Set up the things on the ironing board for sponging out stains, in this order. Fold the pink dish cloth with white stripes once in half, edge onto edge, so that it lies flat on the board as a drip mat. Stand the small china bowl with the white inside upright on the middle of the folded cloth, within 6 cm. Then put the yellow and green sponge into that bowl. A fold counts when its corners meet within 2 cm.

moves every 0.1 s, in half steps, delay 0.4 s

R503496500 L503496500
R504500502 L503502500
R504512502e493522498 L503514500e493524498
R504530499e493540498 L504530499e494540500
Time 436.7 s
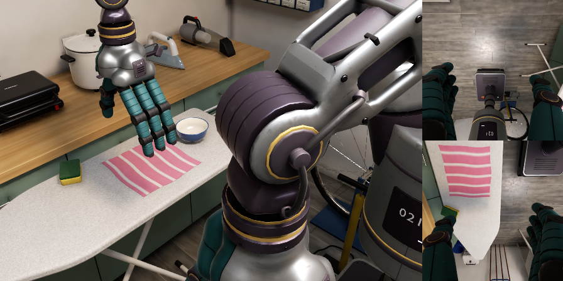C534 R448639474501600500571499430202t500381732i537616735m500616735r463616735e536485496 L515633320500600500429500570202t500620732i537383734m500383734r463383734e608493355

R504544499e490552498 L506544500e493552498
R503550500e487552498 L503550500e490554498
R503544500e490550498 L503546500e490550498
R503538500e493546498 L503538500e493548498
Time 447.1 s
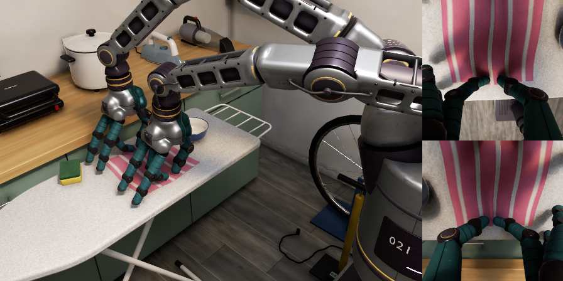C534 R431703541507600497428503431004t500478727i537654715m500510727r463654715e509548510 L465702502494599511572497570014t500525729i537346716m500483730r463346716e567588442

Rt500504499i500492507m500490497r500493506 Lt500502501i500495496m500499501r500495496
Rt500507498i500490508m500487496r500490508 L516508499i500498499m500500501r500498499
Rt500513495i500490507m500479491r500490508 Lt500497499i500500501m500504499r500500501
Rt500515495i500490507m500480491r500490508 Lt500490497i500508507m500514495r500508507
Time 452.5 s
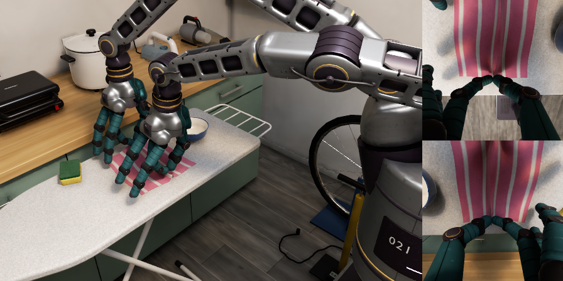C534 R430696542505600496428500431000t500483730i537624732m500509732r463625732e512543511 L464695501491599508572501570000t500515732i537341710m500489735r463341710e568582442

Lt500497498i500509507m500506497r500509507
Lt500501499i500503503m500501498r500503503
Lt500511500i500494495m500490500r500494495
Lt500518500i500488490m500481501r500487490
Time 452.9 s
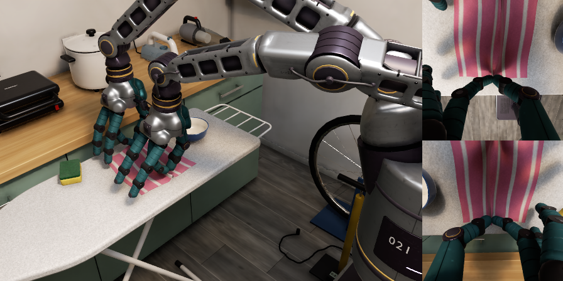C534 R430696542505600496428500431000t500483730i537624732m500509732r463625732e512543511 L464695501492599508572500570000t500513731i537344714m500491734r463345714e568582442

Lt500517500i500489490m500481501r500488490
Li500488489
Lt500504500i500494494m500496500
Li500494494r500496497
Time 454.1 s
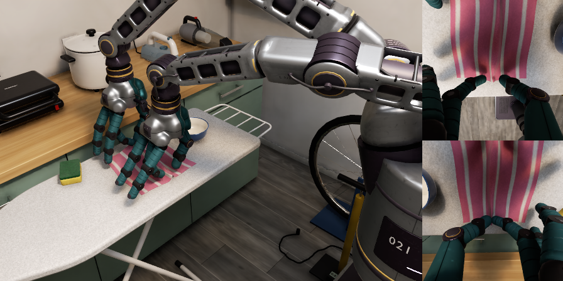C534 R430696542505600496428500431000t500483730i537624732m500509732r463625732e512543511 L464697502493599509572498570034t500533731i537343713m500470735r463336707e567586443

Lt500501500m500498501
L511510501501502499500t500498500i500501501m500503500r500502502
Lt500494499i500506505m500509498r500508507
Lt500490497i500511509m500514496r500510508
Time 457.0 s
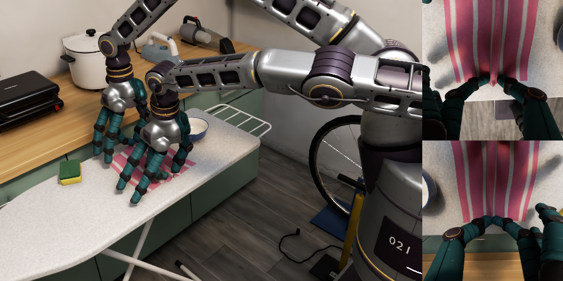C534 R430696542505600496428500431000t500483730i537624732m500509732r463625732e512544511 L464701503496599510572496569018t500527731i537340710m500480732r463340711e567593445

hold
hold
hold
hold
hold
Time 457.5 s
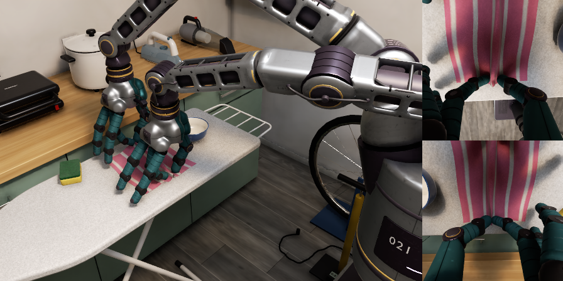C534 R430696542505600496428500431000t500483730i537624732m500509732r463625732e512544511 L464701503496599510572496569018t500527731i537340710m500480732r463340711e567593445

hold
hold
hold
hold
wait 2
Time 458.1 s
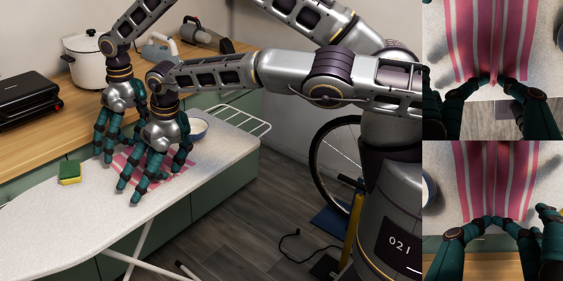C534 R430696542505600496428500431000t500483730i537624732m500509732r463625732e512544511 L464701503496599510572496569018t500527731i537340710m500480732r463340711e567593445

hold
hold
hold
hold
hold
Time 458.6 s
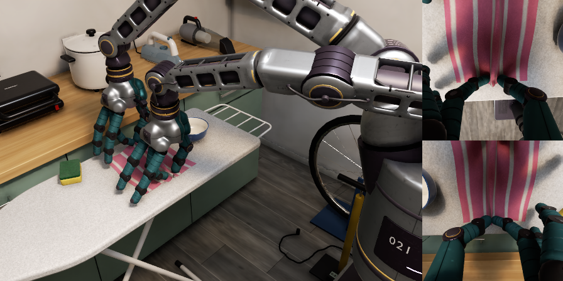C534 R430696542505600496428500431000t500483730i537624732m500509732r463625732e512544511 L464701503496599510572496569018t500527731i537340710m500480732r463340711e567593445

hold
hold
hold
hold
hold
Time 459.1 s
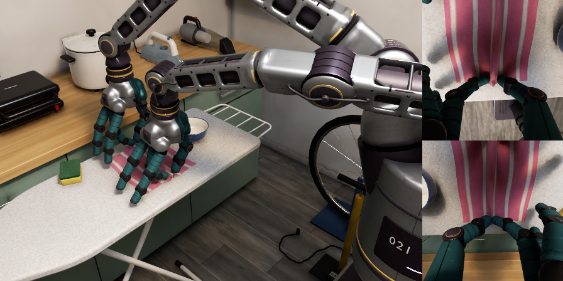C534 R430696542505600496428500431000t500483730i537624732m500509732r463625732e512544511 L464701503496599510572496569018t500527731i537340710m500480732r463340711e567593445

hold
hold
hold
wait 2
Lt500496499i500502501m500504499r500499499
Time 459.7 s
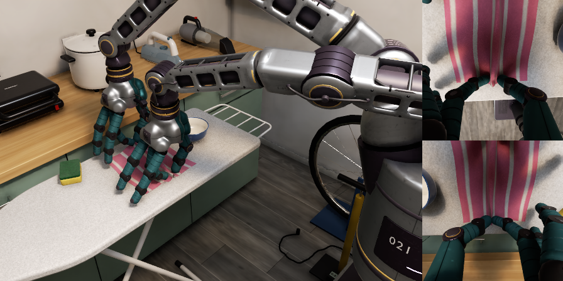C534 R430696542505600496428500431000t500483730i537624732m500509732r463625732e512544511 L464701503496599510572496569018t500527731i537340710m500480732r463340711e567593445

Lt500488496i500508506m500516494r500502502
Lt500479492i500510507m500528487r500506505
Lt500480493i500510507m500525489r500510508
L504504496t500483494i500511507m500520491r500511508
L504506496t500484494i500510507r500510507
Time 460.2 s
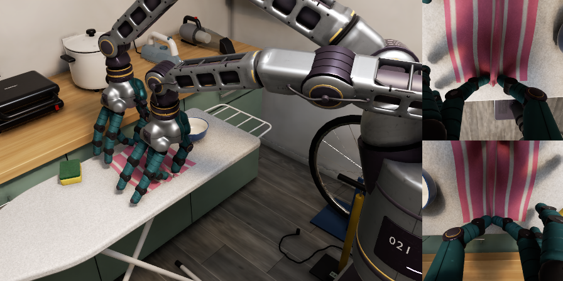C534 R430696542505600496428500431000t500483730i537624732m500509732r463625732e512544511 L464701503496599510572496569016t500526731i537342711m500481732r463341711e567593445

Lt500481493i500510506m500524489r500506504
Lt500480492i500509506m500525488r500508505
Li500510506r500508505
Lt500479491i500509505m500526487r500507504
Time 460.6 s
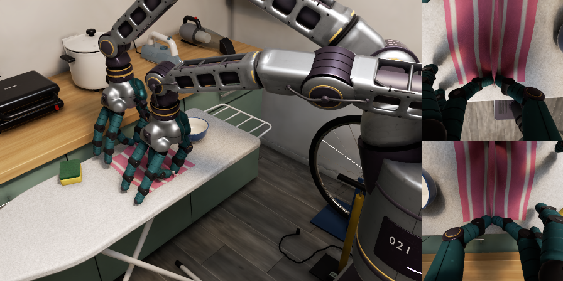C534 R430696542505600496428500431000t500483730i537624732m500509732r463625732e512543511 L465702503496599510572496569000t500519729i537353719m500491728r463350719e567594445

Li500510505r500505503
Li500508504r500505503
Lr500505503
hold
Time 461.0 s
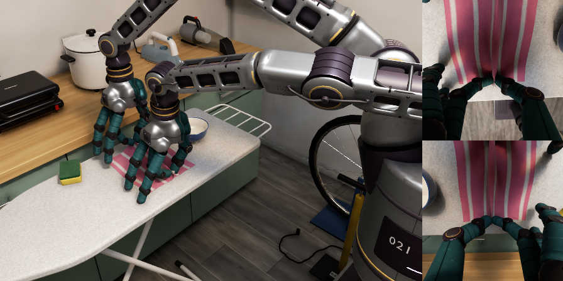C534 R430696542505600496428500431000t500483730i537624732m500509732r463625732e512544511 L465702503496599510572496569000t500519729i537367728m500492729r463361725e567594445

Lr500504502
Lt500478491
hold
Lr500505502
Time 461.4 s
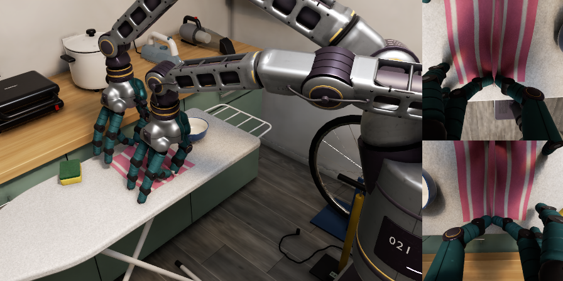C534 R430696542505600496428500431000t500483730i537624732m500509732r463625732e512544511 L464702503496599510572496569000t500519729i537375732m500492729r463363727e567594445

Lm500527486
Lr500506503
Lr500508504
hold
hold
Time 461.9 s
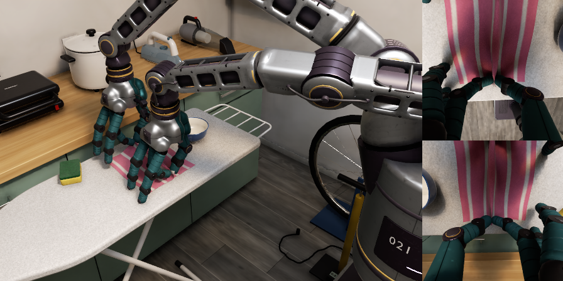C534 R430696542505600496428500431000t500483730i537624732m500509732r463625732e512544511 L464701503496599510572496569000t500519730i537376732m500491729r463365727e567594445

Lr500507503
hold
Lr500507503
Lr500508503
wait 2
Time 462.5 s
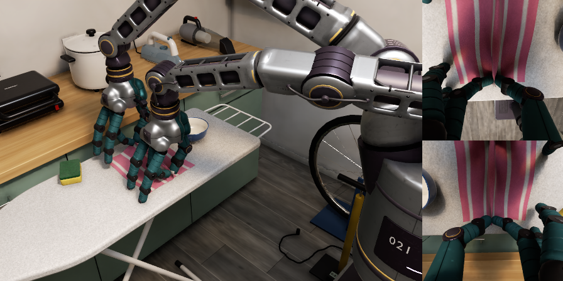C534 R430696542505600496428500431000t500483730i537624732m500509732r463625732e512544511 L464701503495599510572497569000t500519730i537376732m500491729r463367728e567594445

Lr500506503
hold
hold
hold
hold
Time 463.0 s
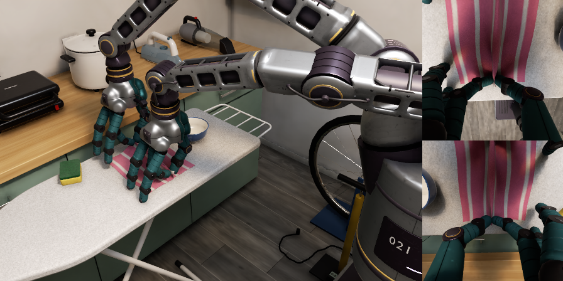C534 R430696542505600496428500431000t500483730i537624732m500509732r463625732e512544511 L464701503495599509572497569000t500519730i537376732m500491729r463370729e567594445

hold
hold
hold
hold
hold
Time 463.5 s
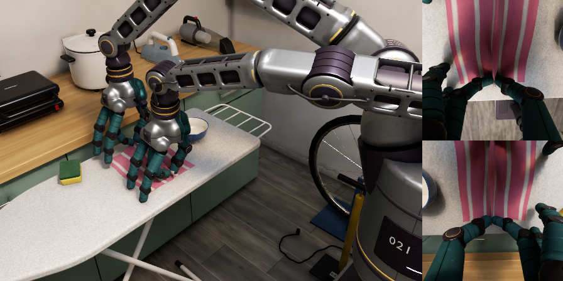C534 R430696542505600496428500431000t500483730i537624732m500509732r463625732e512544511 L464701503495599509572497569000t500519730i537376732m500491729r463370729e567594445

hold
hold
hold
hold
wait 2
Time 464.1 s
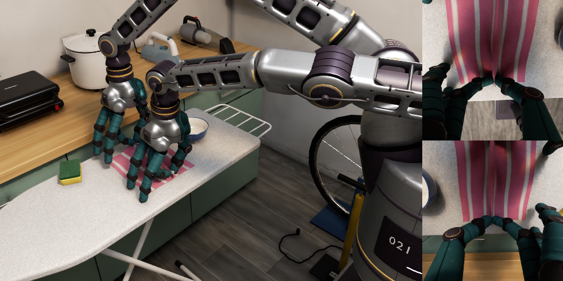C534 R430696542505600496428500431000t500483730i537624732m500509732r463625732e512544511 L464701503495599509572497569000t500519730i537376732m500491729r463370729e567594445

hold
hold
hold
hold
hold
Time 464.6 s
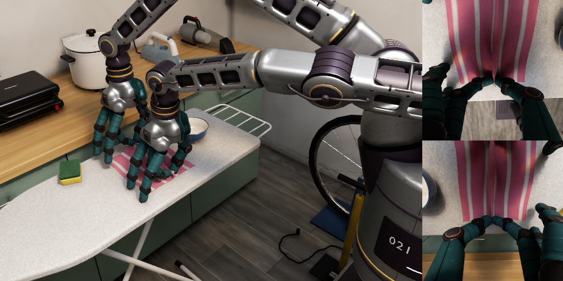C534 R430696542505600496428500431000t500483730i537624732m500509732r463625732e512544511 L464701503495599509572497569000t500519730i537376732m500491729r463370729e567594445

hold
hold
hold
hold
hold
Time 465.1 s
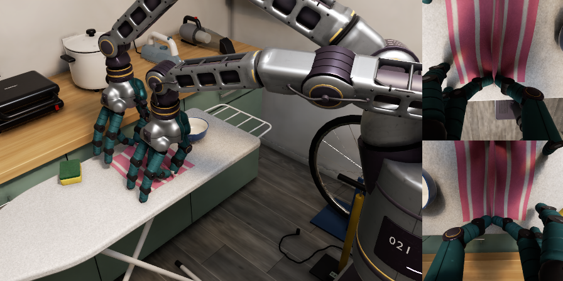C534 R430696542505600496428500431000t500483730i537624732m500509732r463625732e512544511 L464701503495599509572497569000t500519730i537376732m500491729r463370729e567594445

hold
hold
hold
hold
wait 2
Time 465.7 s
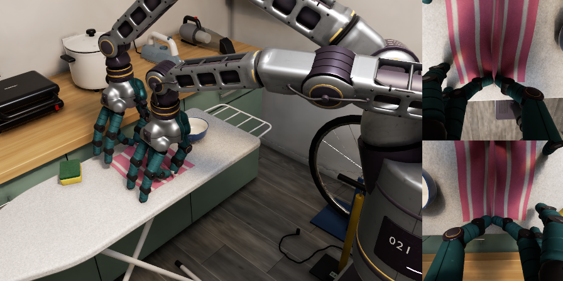C534 R430696542505600496428500431000t500483730i537624732m500509732r463625732e512544511 L464701503495599509572497569000t500519730i537376732m500491729r463370729e567594445

hold
hold
hold
hold
hold
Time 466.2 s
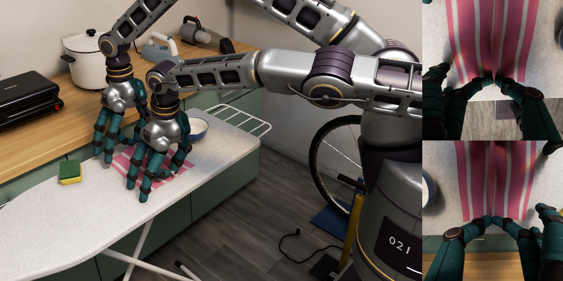C534 R430696542505600496428500431000t500483730i537624732m500509732r463625732e512544511 L464701503495599509572497569000t500519730i537376732m500491729r463370729e567594445

hold
hold
hold
hold
hold
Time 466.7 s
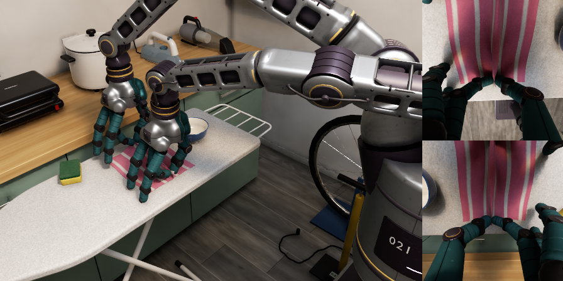C534 R430696542505600496428500431000t500483730i537624732m500509732r463625732e512544511 L464701503495599509572497569000t500519730i537376732m500491729r463370729e567594445

hold
hold
hold
hold
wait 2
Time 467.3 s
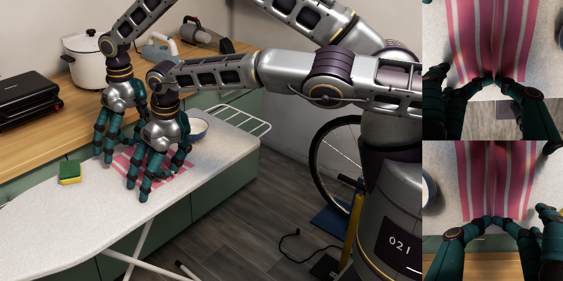C534 R430696542505600496428500431000t500483730i537624732m500509732r463625732e512544511 L464701503495599509572497569000t500519730i537376732m500491729r463370729e567594445

hold
hold
hold
hold
hold
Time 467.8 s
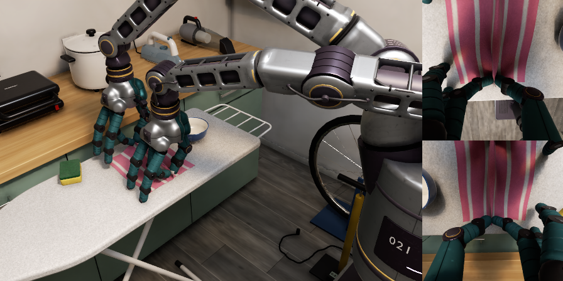C534 R430696542505600496428500431000t500483730i537624732m500509732r463625732e512544511 L464701503495599509572497569000t500519730i537376732m500491729r463370729e567594445

hold
hold
hold
hold
hold
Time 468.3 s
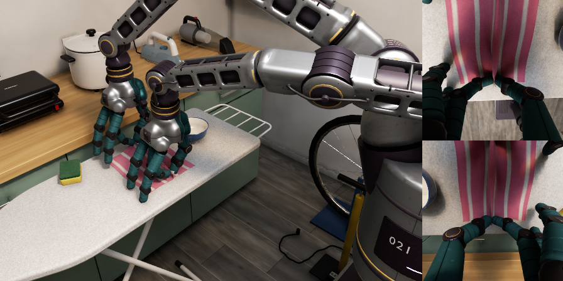C534 R430696542505600496428500431000t500483730i537624732m500509732r463625732e512544511 L464701503495599509572497569000t500519730i537376732m500491729r463370729e567594445

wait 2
R503488500 L510494502
R504480502 L512478505500500503500
R507474502 L515464508498500504500t500478490
R510472505 L515454508m500528486
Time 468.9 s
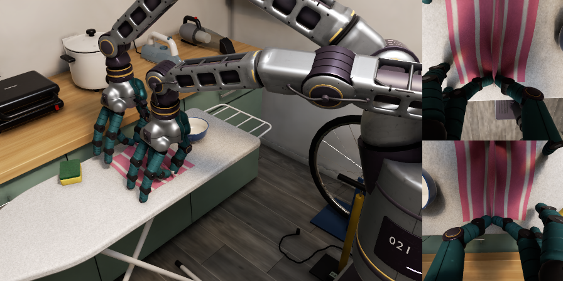C534 R430696542505600496428500431000t500483730i537624732m500509732r463625732e512544511 L464701503495599509572497569000t500519730i537376732m500491729r463370729e567594445

R511468506499500501500 L516452509499500501500
R512466511 L518450514497500503500
R518460514 L523446520
R523454517503500503500 L527444521500500503500
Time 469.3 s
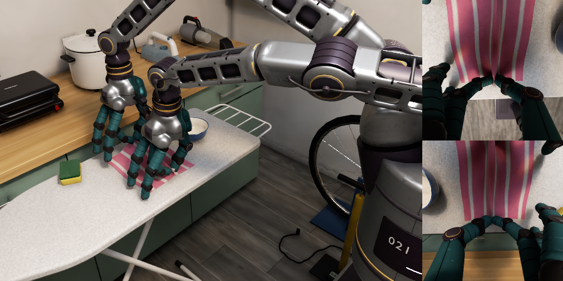C534 R431693542505600496428500431000t500483730i537624732m500509732r463625732e513541511 L465698504494599508572499569000t500518730i537376732m500491730r463375732e568587445

R524452518 L528444523
R529454520503500503500 L530448524499502501500
R528462526 L531458529499502501500
R532470530503502503500 L535466530497500503500
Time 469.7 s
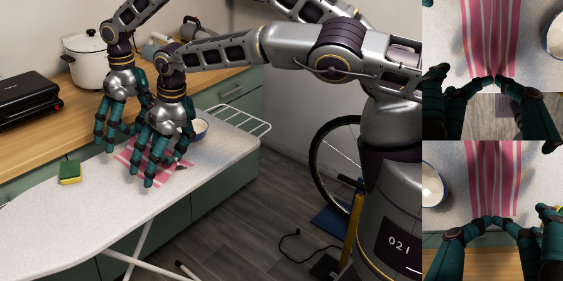C534 R433686544505600493428499430000t500483730i537624732m500509732r463625732e517538513 L468689507492599507572500570000t500518730i537376732m500491730r463376732e570577445

R535474530 L535470530
R536476532 L536472532
R538478531501500501500 L536474532
R534480529 L535478530497502500500
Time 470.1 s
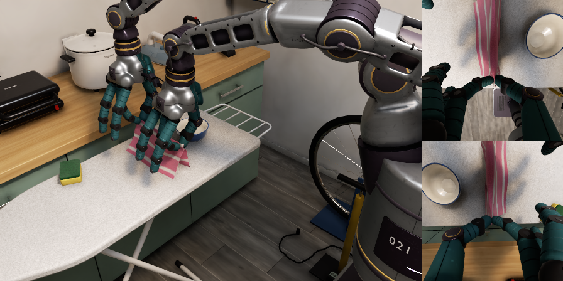C534 R437678548504600493429498430000t500483730i537625732m500509732r463625732e522531514 L473681511491599508572501570000t500518730i537376732m500491730r463376732e573565446

R523486520 L524484518
R511492506503502503500
hold
R500498497 Lt500480491m500525488
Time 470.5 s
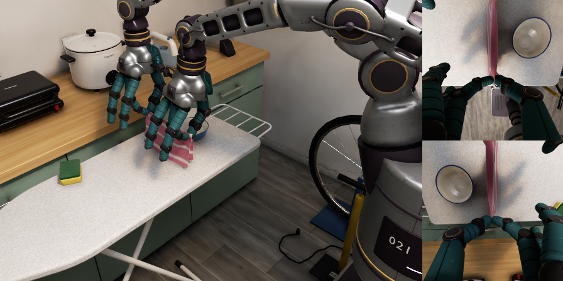C534 R444673555503600492428497430000t500483730i537624732m500509732r463625732e527526517 L479675518489599507571503570000t500518730i537376732m500491730r463376732e578557449

Lt500478490m500528486
L504496502
R504496499
R504496499 Lt500480491i500501500m500525488
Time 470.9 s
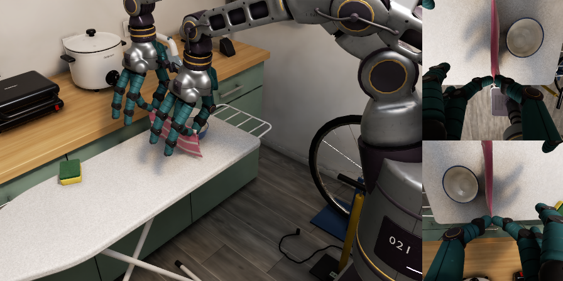C534 R447671558502600492428496431000t500483730i537624732m500509732r463625732e530525517 L483673521488599506572504569000t500518730i537376732m500491730r463376732e579555450

Lt500483493m500521491r500501501
Lt500485494i500501501m500518492r500502501
Lt500487495i500501501m500514494
Lt500490496i500502501m500511496r500502501
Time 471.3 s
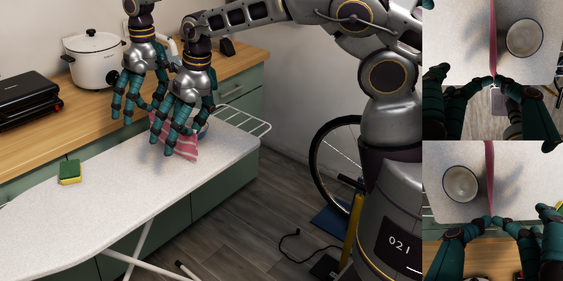C534 R447671558503600492428496431000t500483730i537624732m500509732r463625732e529525517 L483673522488599507572504569000t500518730i537376732m500491730r463376732e579555450

Lt500489496i500501500m500512496r500501500
Lt500490496m500511496
Lt500488496i500498499m500513495r500499499
Lt500485494m500517493r500498499
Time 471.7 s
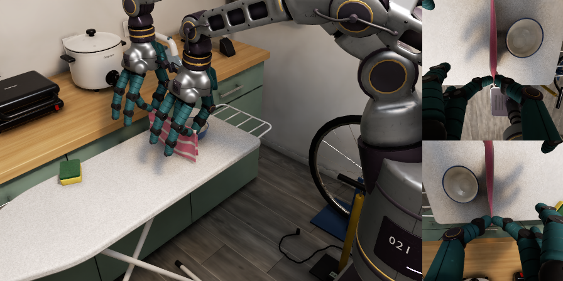C534 R447671558503600492428497431000t500483730i537624732m500509732r463625732e529525517 L483673521488599507572504569000t500518730i537377733m500491730r463377733e579555450

Lt500487495i500499500m500514494r500499500
Lt500489496m500512496
Lt500487495m500515494
Lt500488495m500513495
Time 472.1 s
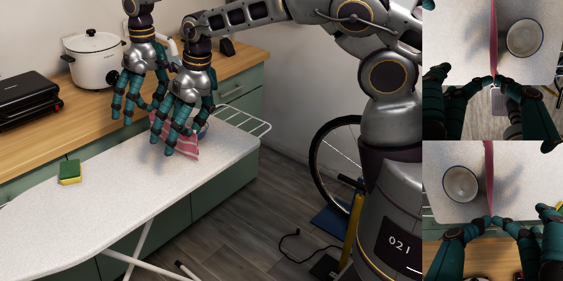C534 R447671558503600492428497431000t500483730i537624732m500509732r463625732e529525517 L483673521488599507572504569000t500518731i537378733m500491731r463378733e579555450

Lr500499500
Lt500485494i500499499m500517493
Lt500486494i500501500r500501500
Li500500499m500516493r500501500
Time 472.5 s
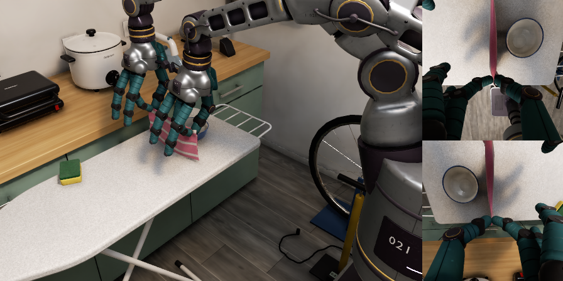C534 R447671558503600492428497431000t500483730i537624732m500509732r463625732e529525517 L483673521488599507572504569000t500518731i537377733m500490731r463377733e579555450

Lt500488495i500501501m500514494r500502500
Lt500489496m500512496r500499500
Li500499500
Lt500486494m500516493
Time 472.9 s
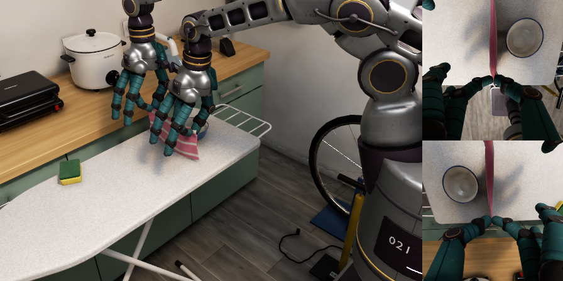C534 R447671558503600492428497431000t500483730i537624732m500509732r463625732e529525517 L483673521488599507572504569000t500518731i537377733m500490731r463376733e579555450

Lt500483493m500520491
Lt500485494m500516493r500501500
Lt500487495i500501500m500514494
Li500501500
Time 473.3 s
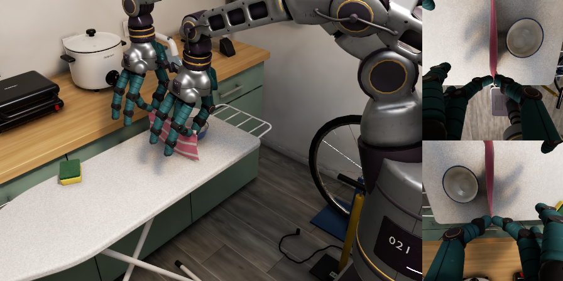C534 R447671558503600493428497431000t500483730i537624732m500509732r463625732e529525517 L483673521488599507572504569000t500518732i537377733m500490732r463377733e579555450

Li500499500m500515494r500499500
Lt500488495i500499500m500513495
hold
hold
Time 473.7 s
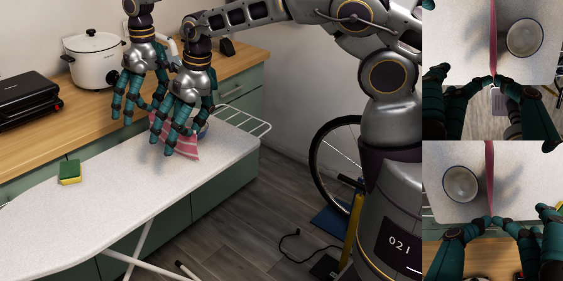C534 R447671558503600493428497431000t500483730i537624732m500509732r463625732e529525517 L483673521488599507572504569000t500518732i537377733m500490732r463377733e579555450

hold
hold
Lt500485494m500517493r500500499
Lt500483492m500521490
Lt500485494i500501500m500517493r500501500
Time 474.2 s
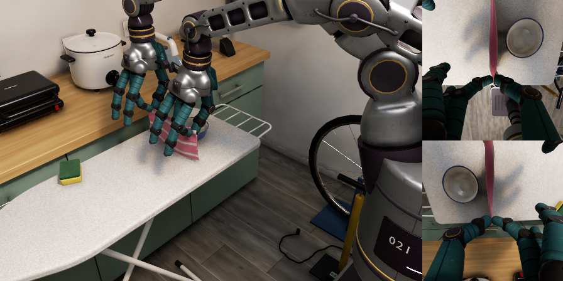C534 R447671558503600493428497431000t500483730i537624732m500509732r463625732e529525517 L483673521488599507572504569000t500518732i537376733m500490732r463376733e579555450

Lt500483492m500521490r500499500
Lt500484493m500519492r500501501
Lt500486495i500501500m500515494r500502501
Lt500488495m500513495r500501501
Lt500485494i500499500m500517493r500499500
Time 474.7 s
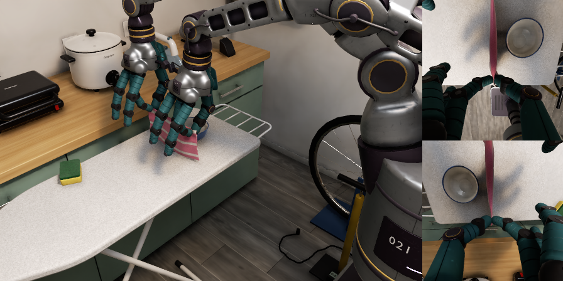C534 R447671558503600493428497431000t500483730i537624732m500509732r463625732e529525517 L483673521488599507572504569000t500518732i537377733m500490732r463377732e579555450

Lt500486494m500516493
Lt500484493m500519492
Lt500481491m500523489
Lt500478490i500499500m500527487
Lt500480491i500501500m500525488r500501500
Lt500482492m500521490
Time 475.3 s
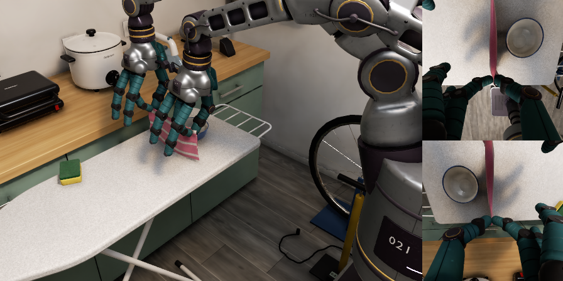C534 R447671558503600493428497431000t500483730i537624732m500509732r463625732e529525517 L483673521488599507572504569000t500518732i537377733m500490732r463376733e579555450

Lt500485494i500502501m500517493r500502500
Lt500484493m500519492r500500499
Lt500486494m500515493r500500501
Lt500484493i500499499m500519492r500498500
Lt500486494i500500499m500515493r500500501
